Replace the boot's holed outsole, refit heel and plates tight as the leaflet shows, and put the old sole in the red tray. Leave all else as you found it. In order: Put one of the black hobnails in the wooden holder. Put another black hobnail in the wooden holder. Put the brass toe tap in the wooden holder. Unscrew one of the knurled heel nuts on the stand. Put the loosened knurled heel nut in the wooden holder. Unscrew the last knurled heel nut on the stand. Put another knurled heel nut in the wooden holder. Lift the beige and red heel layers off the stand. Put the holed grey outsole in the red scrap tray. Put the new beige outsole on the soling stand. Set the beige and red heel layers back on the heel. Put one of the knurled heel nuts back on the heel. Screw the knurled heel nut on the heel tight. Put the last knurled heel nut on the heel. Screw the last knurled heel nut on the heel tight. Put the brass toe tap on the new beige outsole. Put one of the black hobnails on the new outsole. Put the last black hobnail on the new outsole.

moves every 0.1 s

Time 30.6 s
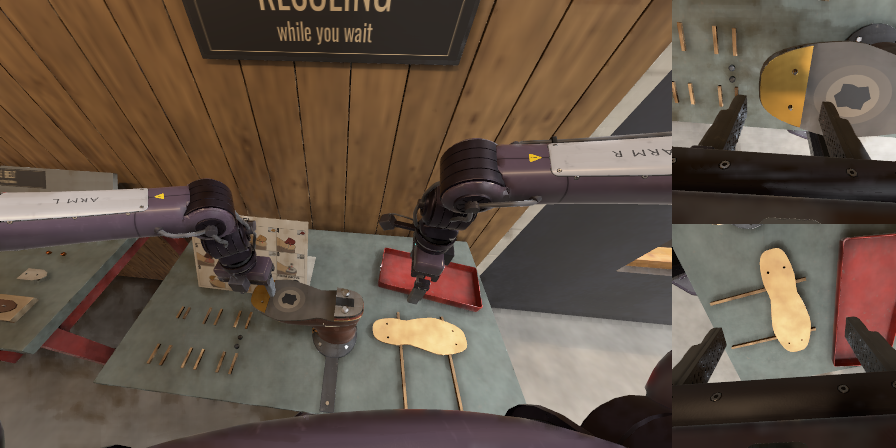C546 R544614318500600500527500596110e606520287 L450632317501600500600499490066e390536283

L499506502
L499513503500501500500
L500515502
L500514501
L500510499
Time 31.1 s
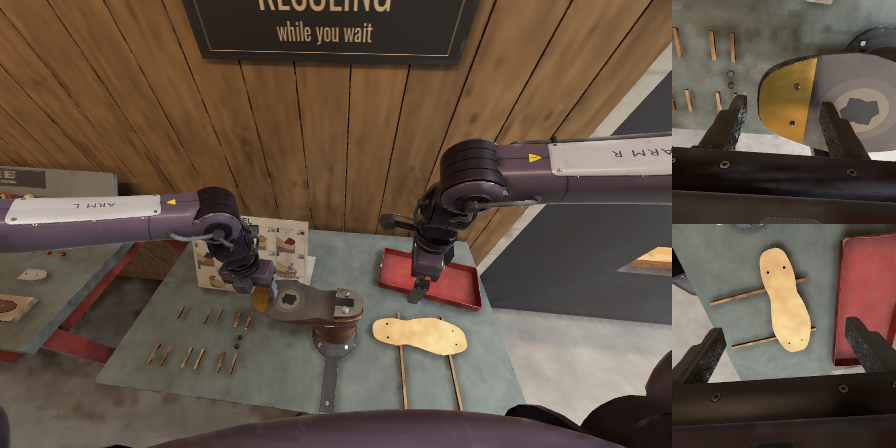C546 R544614318500600500527500596110e606520287 L449638319500600500599500489066e391539285

L500507498
L500503499
hold
L500500499500500500460
L500500499500500501460
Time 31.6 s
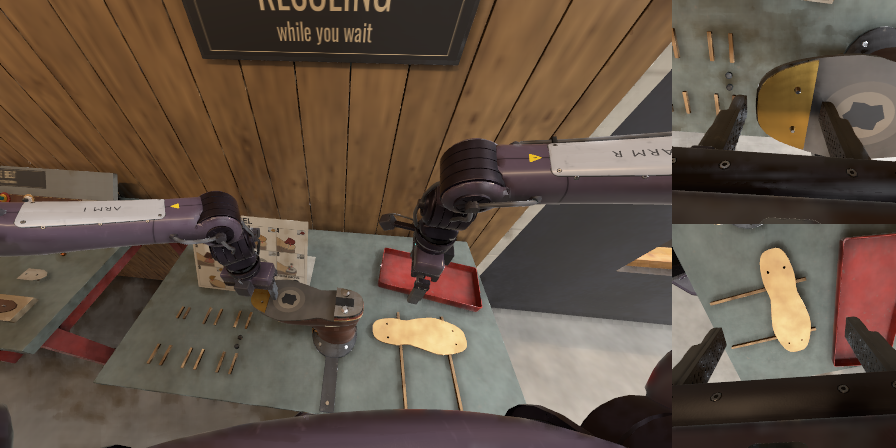C546 R544614318500600500527500596110e606520287 L449640319501600500599499489066e391540285

L500500499500500501460
L499500499501500500460
L500501499501500500460
L499501499500500500490
L499498499500500500490
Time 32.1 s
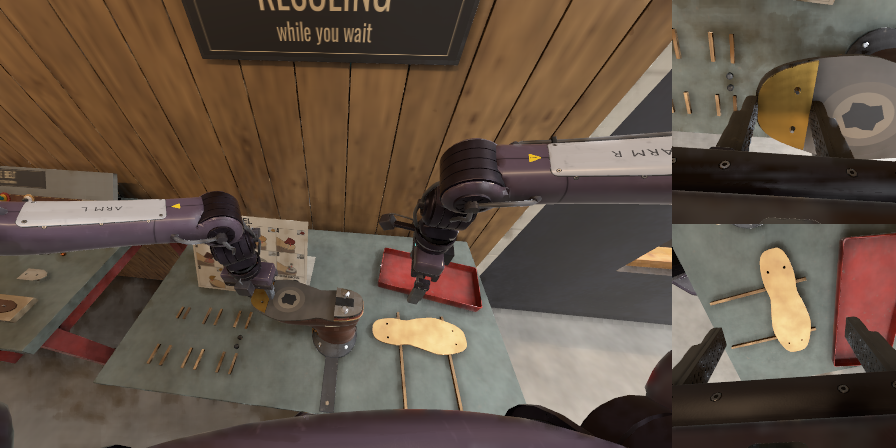C546 R544614318500600500527500596110e606520287 L449640319500600500599500489047e391539286

L499494499500500500490
L500488499
L501484498
L501486498
hold
